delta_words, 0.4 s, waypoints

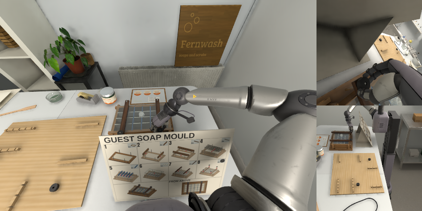R 7 460 245, -1 100 -1, -91 -1 -42, 21, tips 11 22 104, 20 56 106, 4 55 105, -8 36 47. Base. Head -6 49. Camera 563, 0 75 66, 100 0 0

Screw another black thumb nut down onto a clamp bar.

R right 1 near 2 ccw 26 open 17t501491500i500508500m500510501r500498504 B500499500
